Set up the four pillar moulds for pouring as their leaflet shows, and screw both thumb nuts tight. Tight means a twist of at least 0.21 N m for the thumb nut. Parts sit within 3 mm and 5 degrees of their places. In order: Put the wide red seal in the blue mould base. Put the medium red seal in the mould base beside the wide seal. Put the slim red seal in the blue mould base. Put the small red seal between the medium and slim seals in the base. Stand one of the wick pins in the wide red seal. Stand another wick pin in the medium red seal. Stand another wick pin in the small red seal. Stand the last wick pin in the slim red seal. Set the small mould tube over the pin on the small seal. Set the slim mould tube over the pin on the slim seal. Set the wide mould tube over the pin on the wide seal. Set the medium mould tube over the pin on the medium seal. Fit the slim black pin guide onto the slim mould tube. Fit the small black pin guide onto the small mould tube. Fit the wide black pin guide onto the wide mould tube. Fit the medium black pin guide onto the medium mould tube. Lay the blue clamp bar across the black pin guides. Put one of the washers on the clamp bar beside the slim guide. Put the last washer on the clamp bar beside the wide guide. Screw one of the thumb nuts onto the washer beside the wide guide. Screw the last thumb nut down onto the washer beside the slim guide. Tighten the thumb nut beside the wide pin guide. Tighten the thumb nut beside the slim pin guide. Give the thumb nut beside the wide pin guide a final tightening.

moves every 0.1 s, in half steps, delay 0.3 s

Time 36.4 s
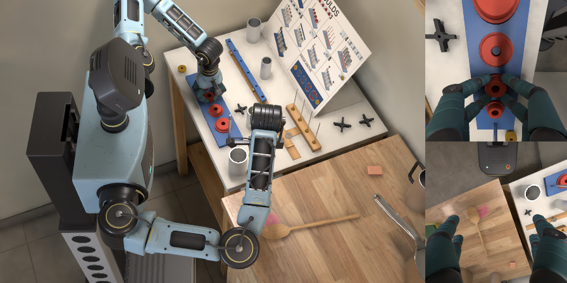C558 R530825434500600500499500600112t519434631i519566631m481566631r481434631e513800366 L497880532500600500407500463015t519515630i519484630m481485630r481515630e437789564

Lt500505500i500494500m500494500r500505500
Lt500512500i500488500m500488500r500513500
hold
Lt499507501i500494501m500493501r500508501
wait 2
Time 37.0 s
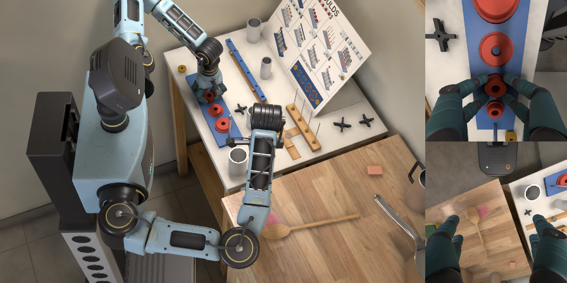C558 R530825434500600500499500600112t519434631i519566631m481566631r481434631e513800366 L497880532500600500407500463026t519521630i519478631m481479630r481520630e437789564

L498494498
L498476498
L503452496e482496498
L515420495
L534396493500498500500
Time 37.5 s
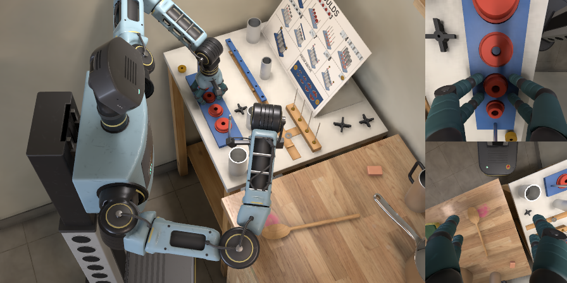C558 R530825434500600500499500600112t519434631i519566631m481566631r481434631e513800366 L497880532500600500407500463039t518528631i519472632m481472631r481528631e437789564

L570390488
L604398483
L635420481500498500500
L654442479
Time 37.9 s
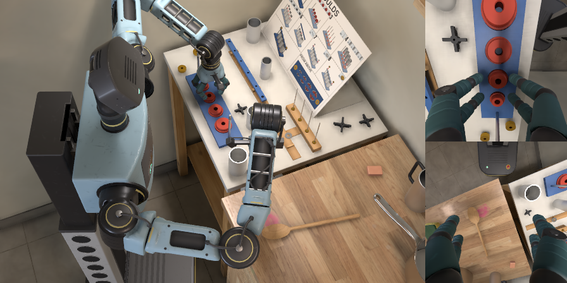C558 R530825434500600500499500600112t519434631i519566631m481566631r481434631e513800366 L499870532500600500407500463039t518528631i519472632m481472631r481528631e435788564

L664458477
L667464474500498500500
L667466472500496498500e664552440
L665468471
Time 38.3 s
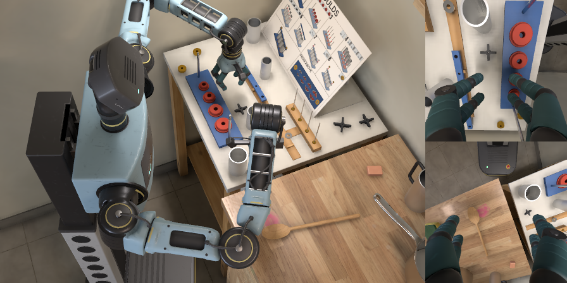C558 R530825434500600500499500600112t519434631i519566631m481566631r481434631e513800366 L517857530500600500407500462039t518528631i519472632m481472631r481528631e449796565

L653470473
L636476475503498496500
L604488481
L570500486
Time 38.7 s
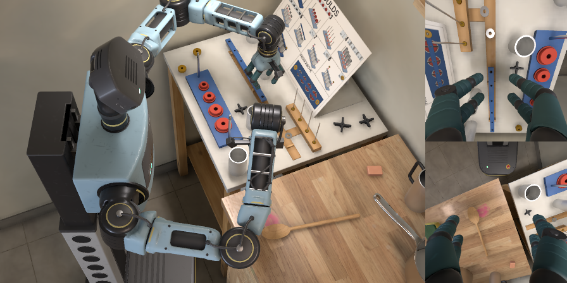C558 R530825434500600500499500600112t519434631i519566631m481566631r481434631e513800366 L543851527499600499408498461039t518528631i519472632m481472631r481528631e474806558

L539506492
hold
hold
L500500498
